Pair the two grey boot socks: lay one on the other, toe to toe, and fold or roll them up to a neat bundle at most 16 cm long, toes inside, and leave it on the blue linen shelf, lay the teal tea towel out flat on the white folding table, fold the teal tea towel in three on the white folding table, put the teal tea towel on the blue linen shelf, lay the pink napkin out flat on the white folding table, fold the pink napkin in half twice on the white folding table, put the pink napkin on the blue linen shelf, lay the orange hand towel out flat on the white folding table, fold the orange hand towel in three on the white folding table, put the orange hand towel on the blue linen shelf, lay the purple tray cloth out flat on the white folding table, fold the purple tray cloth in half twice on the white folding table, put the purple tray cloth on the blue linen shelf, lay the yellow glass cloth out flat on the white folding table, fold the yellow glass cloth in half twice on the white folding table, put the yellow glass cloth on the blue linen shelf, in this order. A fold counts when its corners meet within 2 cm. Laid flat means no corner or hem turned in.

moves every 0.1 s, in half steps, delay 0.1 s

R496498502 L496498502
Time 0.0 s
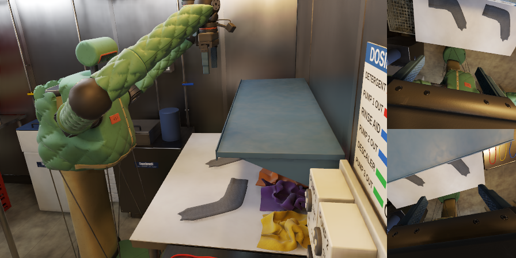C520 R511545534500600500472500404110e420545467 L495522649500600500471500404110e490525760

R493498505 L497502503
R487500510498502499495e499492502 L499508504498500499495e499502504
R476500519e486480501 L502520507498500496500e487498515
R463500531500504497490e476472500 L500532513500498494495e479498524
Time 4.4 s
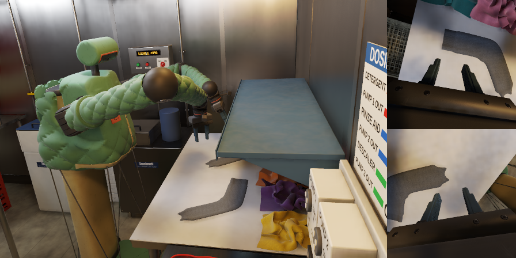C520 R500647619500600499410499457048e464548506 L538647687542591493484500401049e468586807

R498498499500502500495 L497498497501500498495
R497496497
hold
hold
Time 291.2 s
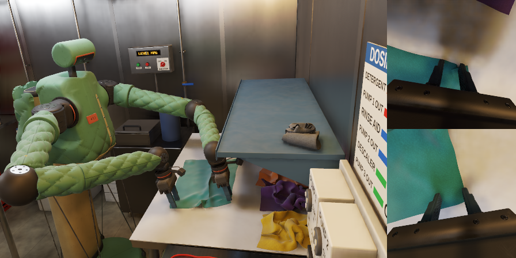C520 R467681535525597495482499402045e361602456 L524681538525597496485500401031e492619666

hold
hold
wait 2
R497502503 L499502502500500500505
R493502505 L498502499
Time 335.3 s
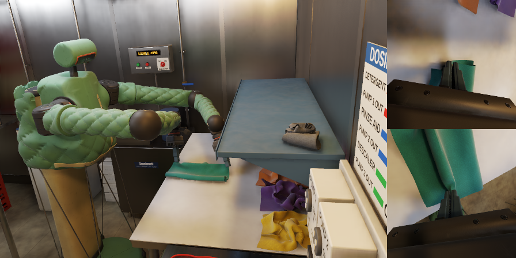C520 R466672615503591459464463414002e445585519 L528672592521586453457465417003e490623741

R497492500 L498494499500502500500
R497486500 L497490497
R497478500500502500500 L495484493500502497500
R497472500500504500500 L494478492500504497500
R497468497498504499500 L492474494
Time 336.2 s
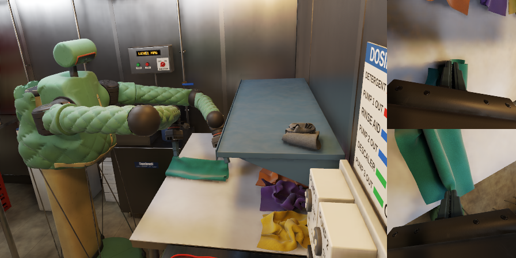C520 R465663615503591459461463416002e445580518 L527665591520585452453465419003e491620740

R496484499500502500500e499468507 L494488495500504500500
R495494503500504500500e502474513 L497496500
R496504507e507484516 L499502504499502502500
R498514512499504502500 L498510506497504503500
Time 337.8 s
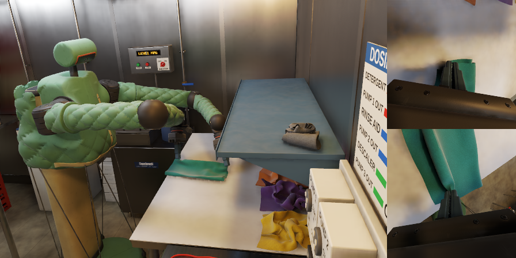C520 R466672623497589455457458420002e451579531 L527672595512585448449461424003e488625746

hold
R498492496 L495492496
R497484492 L495488493
R495474488 L495482488500500497500
R495468485 L495478485
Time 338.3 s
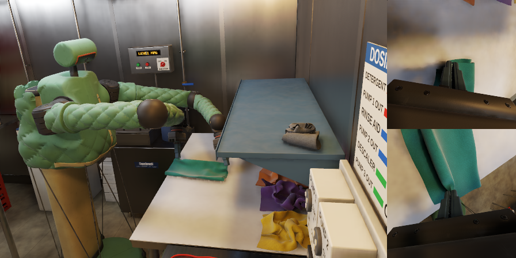C520 R466670623497589455457458420002e451578530 L527671595512585448449461423003e489624745

R496460483500500497500 L493474484500498497500
R496456483 L493472484500498497500
R493452481 L491472482
R491452479e483474477 L491472482500500497500
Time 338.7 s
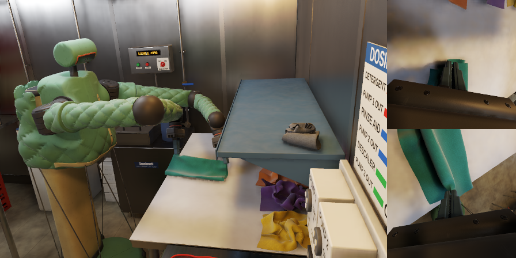C520 R466663619499589455457459420002e448573526 L526667592515584448449461423003e490623743

R496458480 L491472482500498497500e508492478
R496466483 L492476485
R495472488500500497500 L492480488500500497500
R495484493 L494488492
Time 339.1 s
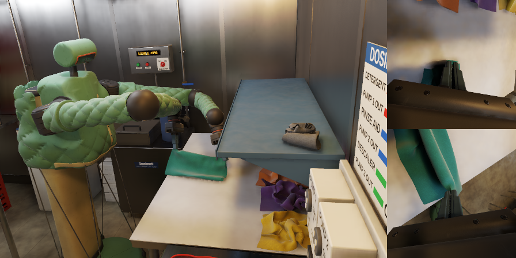C520 R465654615498589455457459420002e445567522 L525661588516584448449462423003e491620740

R498496499500502500500 L497494497500500500500
R500508506 L497504503
R501522514 L499512510500502503500
R502530520499500502500 L501516514
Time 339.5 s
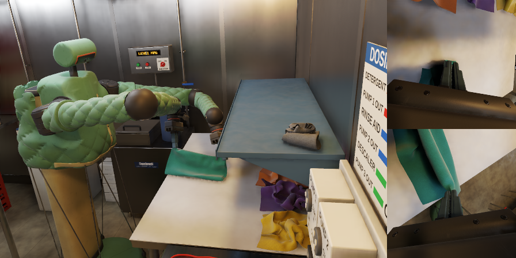C520 R465653615499589455456459420002e444567522 L525661588517584448449462423003e491620740

R503534521497502503500 L504518517497502503500
R503536521 L504520517497502503500
R502536523499502502500 L504520520499502504500
R502534523499502502500 L501522517499504504500
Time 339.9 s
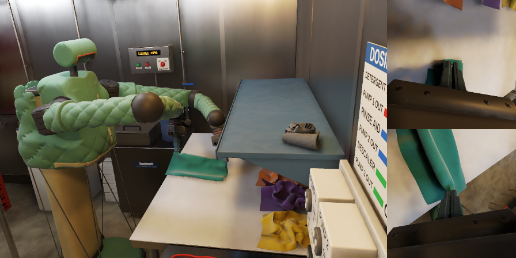C520 R466661620497589454456457421002e448572527 L526665592514584447449460424003e490623743

R503530521496502502500 L501518514
R503528521496502502500 L501516511497502503500
R503526518496502502500 L501514511495504503500
R501524517496502502500e515518531 L502518513495504503500e495514506
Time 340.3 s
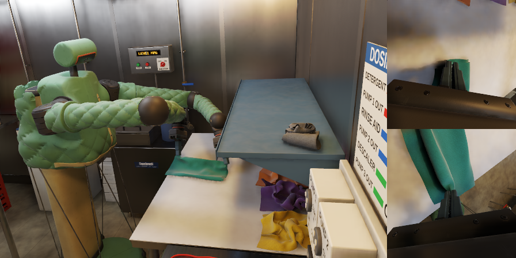C520 R468668625494588452455455423002e452577534 L527670595510583445448458426003e488625746

R501520517496502502500e514494539 L501514511497504503500
R500516516496502502500e514476546 L499510510497502503500
R499510510496502502500 L499506507496502502500
R500506506 L499504504
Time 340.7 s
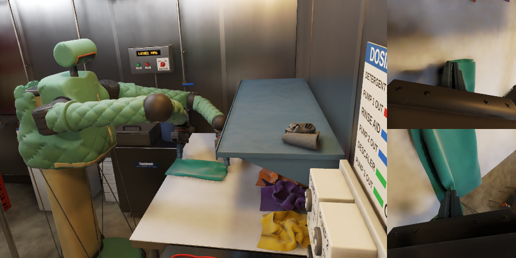C520 R468674629492586449455451425002e455575543 L528674598507582443447454428003e486627750

R499502502
L497500497
hold
R497498500
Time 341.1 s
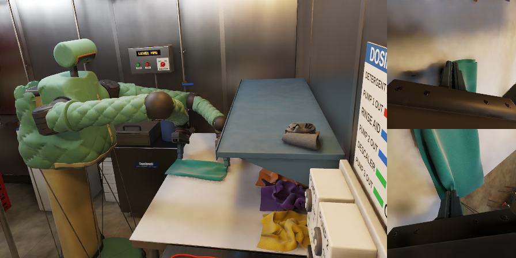C520 R469675629492585448455451426002e456575544 L528675598506581442447453429003e486628750

hold
hold
hold
hold
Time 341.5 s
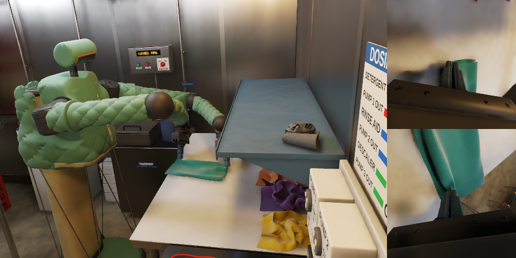C520 R469675630492585448455451426002e456575544 L528675599506581442447453429003e486628751

hold
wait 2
R497500503497502500500 L496498499499502502500
R499504507496502502500 L494502500497502503500
R502508513493502502500 L494506500496502505500
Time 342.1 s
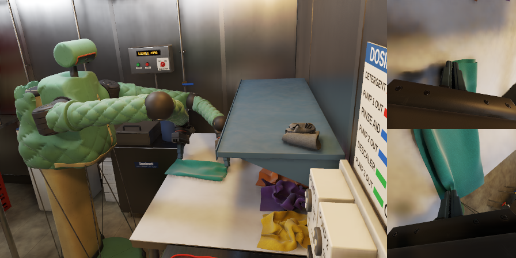C520 R469675630491585448455450426002e456576545 L528675598505581441447452430003e486628751

R504510514492502503500 L493506499495504506500
R501510511 L493504499495504506500
R500508506496500502500 L493500499
R499502502 L494498498497500500500
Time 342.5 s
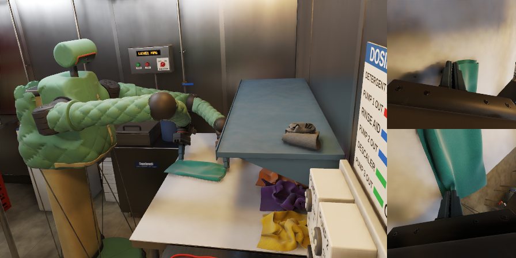C520 R470678633489582444455446429002e458578551 L527677599500579439448448433003e485631751

hold
L496498499500500500500
hold
hold
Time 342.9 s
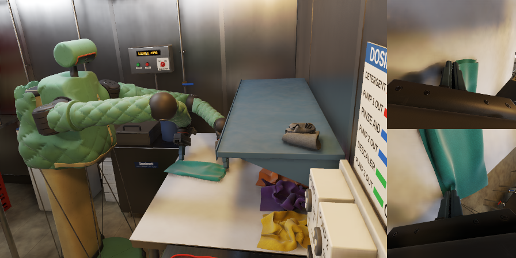C520 R470678633489581443456445430002e459578552 L526677599500578438448447433003e484631752

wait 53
R496498499500500500515 L498496499500500500506
R496498499500500500506
R496496499500502500510 L498496499500500500509
R497496497 L498494499
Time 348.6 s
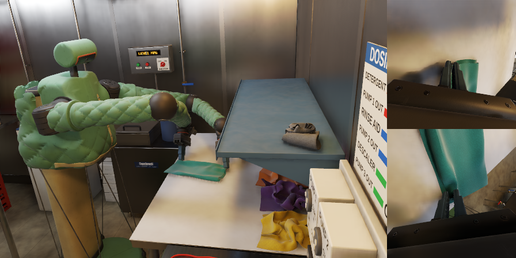C520 R470678633488581443456445430017e459578552 L527677599500578438448447433012e484631752

Re502500504 L498492499500500500504
R498496499500500500504
R499492502500500500506 L497492500
R498490506 L498490506
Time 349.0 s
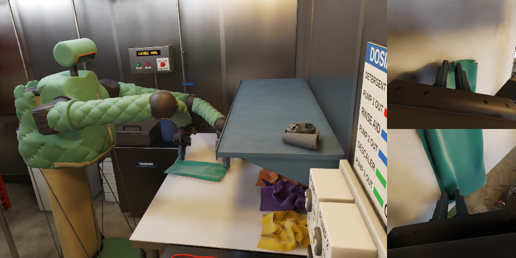C520 R470678633488581443455444430018e459577552 L527676599500578438448447433016e484630752

R499486510 L498484512501500498504
R501480514 L497478516
R501474514501500498504 L497474519
R500472513e500470521 L496474517
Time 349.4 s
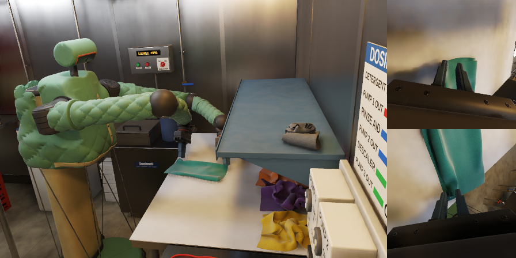C520 R470675636488581443455445430022e459576554 L527673602500578438448447433020e484629754

R498474509500500500503e498450530 L495472512500500500505
R497470500503498497500 L497470500503498497500
R493468489510498495504 L499470492508496494504
R492464475516498493500 L500466479512494489500
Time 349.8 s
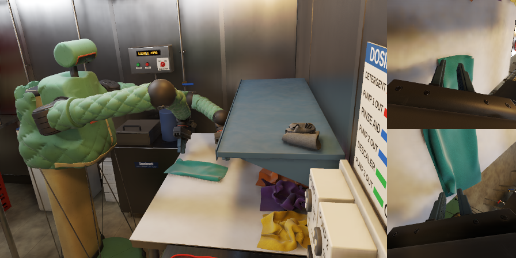C520 R470669637490583445455447429029e458567557 L527667604502579439448449432029e484627756

R490462465521496491504 L499464470517492486504e526464457
R486458461524494487500 L499462467523490483500
R483460462527494486503e461484407 L500460469524490481504
R484462463527496486500 L500462469523488480500
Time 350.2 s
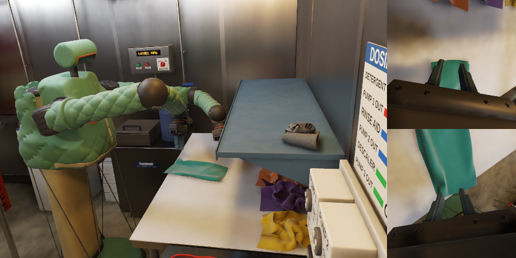C520 R468661630498591459454463419036e452562541 L527660598515586451447465423037e489619748

R487466463527496486503 L502462470523488480500
R487472463526494488500 L501468472521488481500
R490474468522496490500 L502472476519490484503
R494482476515498492500 L499480483513492488500
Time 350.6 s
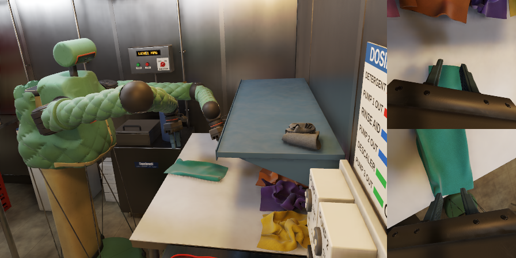C520 R466654622509597478455484412039e441559520 L528653592531589467451485414040e494609736

R496488486510498495500 L498488490508494491500
L498494496
R497496500501500498504
R499498502500500500500 L499496502
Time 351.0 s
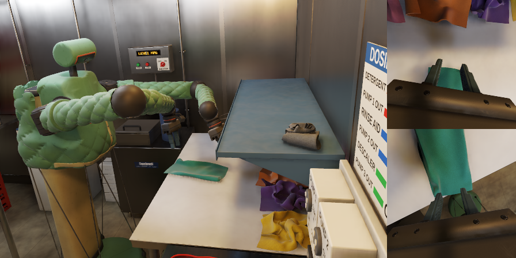C520 R465653619512598484455491411039e436560511 L528651589536589473453492412040e496605730

hold
R498496499500500500497
R497496497
R496498499
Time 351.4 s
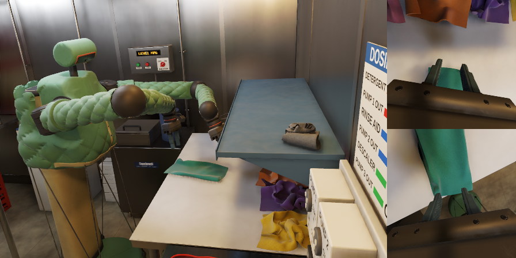C520 R466653619512598484455491411042e436560511 L529652590536589473453492412040e496605730

hold
hold
R495502496501500498500 L493504496503500503500
R495510490504500498500 L487510491506498502505
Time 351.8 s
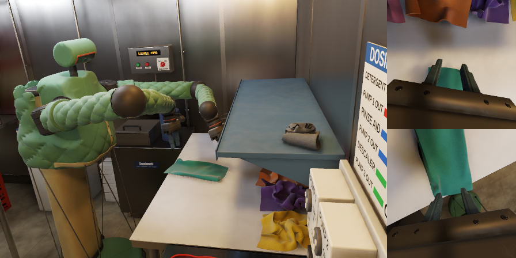C520 R466653619512598484455491411040e436560511 L528652590536589473453492412040e496605730

R491518482507498498505 L479518485510496503500
R488524474508498497504 L474526478512496505504
R486532467510498495500 L467532474515496507500
R483538464510498495500e468538449 L465534476516496509500
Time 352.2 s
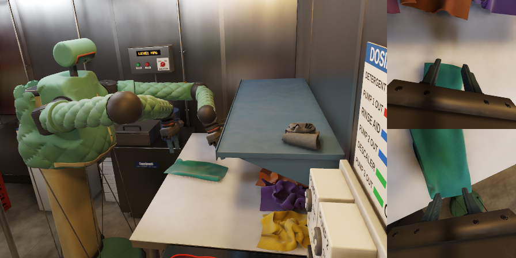C520 R464658615514598489456497410045e432564505 L524657586533592480456497410044e497606724

R483540464511498493500 L464538472518496507500e506510431
R483536467512496495503 L465538470518496507504
R486532470511498496500 L470534474515496507500
R490526475508498497504 L473532479513496506500
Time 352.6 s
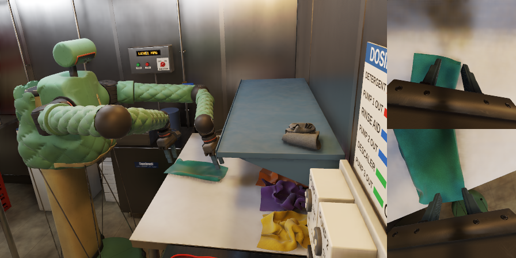C520 R461667607518598498458506409047e425571494 L517666580528596494458506409045e498607711

R493518484505498497500 L480524486510498503500
R493512489 L485514493507500504500
R495504496501500498500 L494504500
L497498503
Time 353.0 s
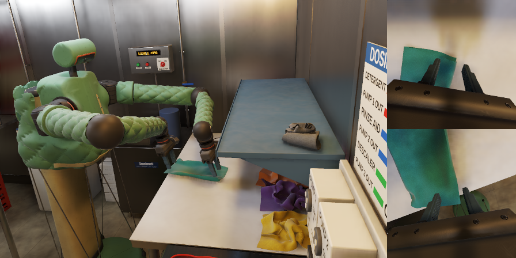C520 R460671603520598502459510409048e419576488 L514671577525597501459511409048e498610703

hold
hold
R499498502
hold
R500498503
